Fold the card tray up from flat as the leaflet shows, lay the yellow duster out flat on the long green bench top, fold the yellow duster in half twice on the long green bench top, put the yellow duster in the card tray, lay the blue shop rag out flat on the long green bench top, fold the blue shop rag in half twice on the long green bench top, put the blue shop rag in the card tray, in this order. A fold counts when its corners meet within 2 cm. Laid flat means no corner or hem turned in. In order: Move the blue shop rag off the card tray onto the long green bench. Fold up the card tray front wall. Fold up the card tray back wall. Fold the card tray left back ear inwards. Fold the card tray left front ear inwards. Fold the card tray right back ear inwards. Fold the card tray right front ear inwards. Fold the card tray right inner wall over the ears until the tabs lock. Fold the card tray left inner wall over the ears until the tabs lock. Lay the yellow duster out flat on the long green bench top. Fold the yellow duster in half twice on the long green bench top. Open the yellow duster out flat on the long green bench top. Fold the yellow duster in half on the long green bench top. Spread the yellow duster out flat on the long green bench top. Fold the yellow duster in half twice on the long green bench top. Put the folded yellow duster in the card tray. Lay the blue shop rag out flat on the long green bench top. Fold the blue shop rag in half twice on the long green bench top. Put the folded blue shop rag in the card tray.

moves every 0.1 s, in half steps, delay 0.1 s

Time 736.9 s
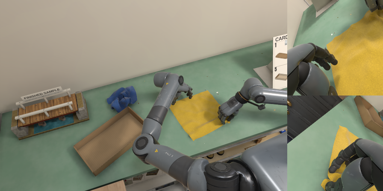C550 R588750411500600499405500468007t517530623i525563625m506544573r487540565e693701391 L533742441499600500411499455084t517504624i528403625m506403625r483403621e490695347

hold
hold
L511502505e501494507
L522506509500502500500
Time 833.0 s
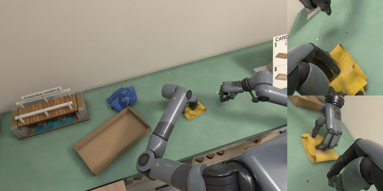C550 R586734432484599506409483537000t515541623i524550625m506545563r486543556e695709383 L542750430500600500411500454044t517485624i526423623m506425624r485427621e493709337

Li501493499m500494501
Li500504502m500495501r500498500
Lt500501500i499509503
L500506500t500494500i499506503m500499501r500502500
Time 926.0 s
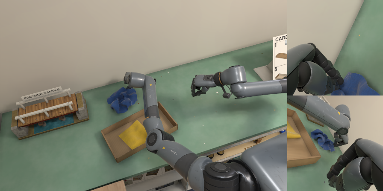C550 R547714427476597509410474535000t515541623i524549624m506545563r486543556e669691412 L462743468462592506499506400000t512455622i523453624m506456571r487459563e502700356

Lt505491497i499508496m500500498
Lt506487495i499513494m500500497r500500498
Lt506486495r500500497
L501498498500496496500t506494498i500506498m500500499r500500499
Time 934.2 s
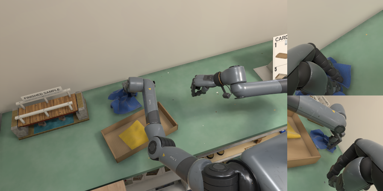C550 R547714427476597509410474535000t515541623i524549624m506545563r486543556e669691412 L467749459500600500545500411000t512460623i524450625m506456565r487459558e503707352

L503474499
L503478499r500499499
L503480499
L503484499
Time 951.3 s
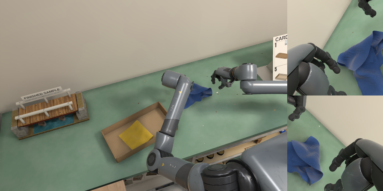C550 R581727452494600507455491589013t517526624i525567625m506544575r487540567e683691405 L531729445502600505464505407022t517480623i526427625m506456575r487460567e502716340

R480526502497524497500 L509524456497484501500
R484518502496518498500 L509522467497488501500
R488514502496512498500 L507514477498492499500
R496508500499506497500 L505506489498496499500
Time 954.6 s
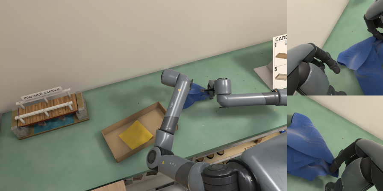C550 R576747450499600501511499599009t517528624i525564625m506544575r487540566e662706407 L530729448501600503461503408022t517480623i526427625m506456575r487460567e502714344

R501500498516502498500
R500500496523502497500
R500500496526502495500
R500500496526502495500e497500503
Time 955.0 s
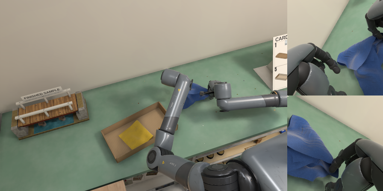C550 R576747450501599512512488599009t517528624i525564625m506544575r487540566e662706407 L530729448501600503461503408022t517480623i526427625m506456575r487460567e502714344

R501500498528502496500
R501500498528502496500
R501502498525502497500
R501502498523502497500
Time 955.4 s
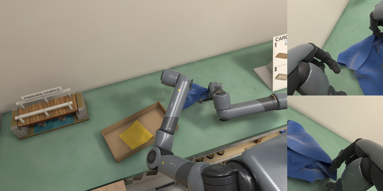C550 R576747450504595531512468594009t517528624i525564625m506544575r487540566e661707407 L530729448501600503461503408022t517480623i526427625m506456575r487460567e502714344

R501502498519502497500
R498500499514502497500
R500500500509502499500
R501500498504500500500
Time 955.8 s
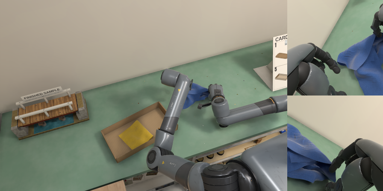C550 R576747450506589545513455588009t517528624i525564625m506544575r487540566e659708406 L530729448501600503461503408022t517480623i526427625m506456575r487460567e502714344

hold
R500500500
hold
hold
hold
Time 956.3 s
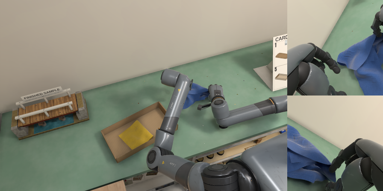C550 R576747450507588546513453587009t517528624i525564625m506544575r487540566e659708406 L530729448501600503461503408022t517480623i526427625m506456575r487460567e502714344

R500500504t500506500i500495500
R501500509
R501500509i500495500
R501502507t500505500i500495500
R500504506t500504500i500495500
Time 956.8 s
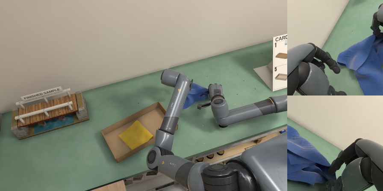C550 R577747452506588546513453587001t517534624i525560625m506544575r487540566e659708406 L530729448501600503461503408022t517480623i526427625m506456575r487460567e502714344

R500504504t500504500i500495500
R498504504t500505500i499494500
R499504502t500505500i500495500
Rt500505500i499494499
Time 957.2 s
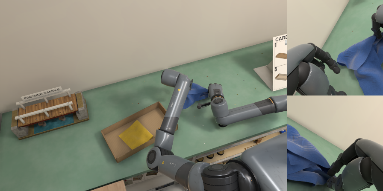C550 R576748453507588546513453587000t517538624i524554625m506544575r487540566e659708406 L530729448501600503461503408022t517480623i526427625m506456575r487460567e502714344

Rt500507500i499493498
R500500500i499495498
Rt501511497i499488496m500500499r500500499
Rt503518493i499482492m500500497r500500497
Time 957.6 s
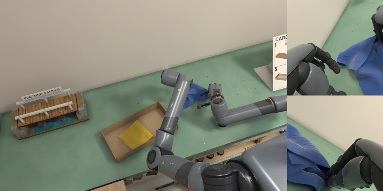C550 R576748453506588546513453587000t515539625i524553626m506544575r487540566e659708406 L530729448501600503461503408022t517480623i526427625m506456575r487460567e502714344

Rt504523491i498479490
Rm500500497r500500497
Rm500500497r500500497
Rm500500497
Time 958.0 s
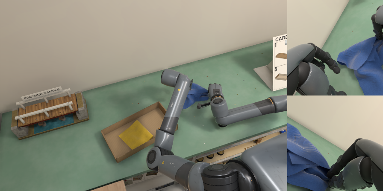C550 R576748453506588546513453587000t513539625i524551625m506544572r487540563e659708406 L530729448501600503461503408022t517480623i526427625m506456575r487460567e502714344

Rt506521493m500500497r500500497
Rm500500497r500500497
Rm500500497
Rm500500497r500501498
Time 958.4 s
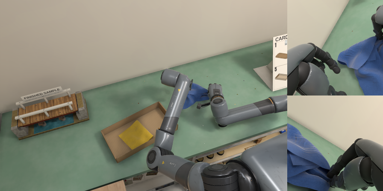C550 R576748453506588546513453587000t511541624i524550625m506544568r487541559e659708406 L530729448501600503461503408022t517480623i526427625m506456575r487460567e502714344

Rm500500497r500501498
R502498501498494499500 L502500501500498500500
R503496503494484500500m500501498r500501499e524480505 L503500503500496500500
R505496504492476499500 L507500505500496500500
R507494505490470498500r500501499 L508500506500494500500
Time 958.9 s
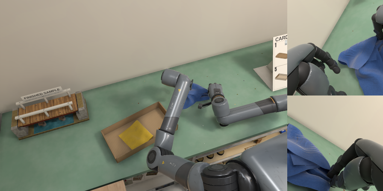C550 R576748453504589545508455589000t511542624i524550625m506544565r487542557e661707407 L531729448501600503462503408022t517480623i526427625m506456575r487460567e502714344

R507494505487468499500 L508502506500494500500
R505492504487468499500 L508500508502494501500
R505494504488468497500e545460501 L508500508502494501500
R507494505490468498500 L508502508500494500500
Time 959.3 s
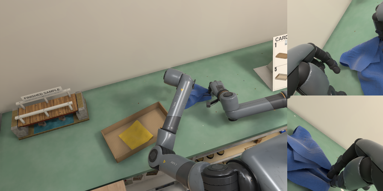C550 R577747454496593537487463592000t511542624i524549624m506545564r486543556e671700407 L532729450501600503466503406022t517480623i526427625m506456575r487460567e504714345

R506494507489468500500i499482492 L506502507500494500500
R506494507487468499500 L508500508500494500500
R504492506488468497500 L508500508500494500500
R504494506490466498500 L508500506500494500500
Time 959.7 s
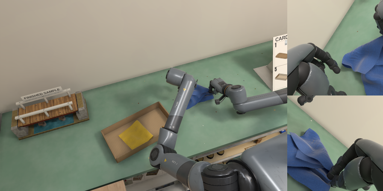C550 R578746456490596528464470589000t510542624i523547624m506545564r486543556e680692407 L534730451501600503470503405022t517480623i526427625m506456575r487460567e505714346

R503496508493466497500 L508500506500494500500
R503496508495468496500 L508500508500494500500
R504496506495468496500e512460503 L508502508500494500500
R504496506495466496500 L506502507500494500500
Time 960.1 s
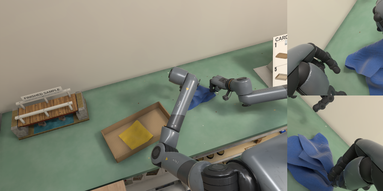C550 R579745457487597520442477578000t509543623i523545623m506545564r486543556e684685406 L536730453501600503475503403022t517480623i526427625m506456575r487460567e507714348

R501496507495466496500 L506500507500494500500
R501496507495466496500 L508500508500494500500
R503496508496468494500 L508502508500494500500
R501496507496468494500 L508502508500494500500
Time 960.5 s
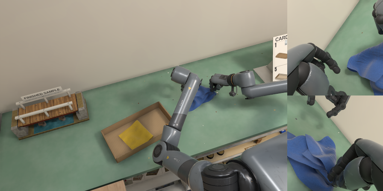C550 R579745458486598513424481562000t509544623i523544623m506545564r486543556e685676407 L537730454501600503479503402022t517480623i526427625m506456575r487460567e508714349

R501496507494466493500 L508500506503494499500
R501496507493466495500 L508500508503494499500
R502496505495470496500 L506500507500496500500
R502496505497474497500 L507500505500496500500
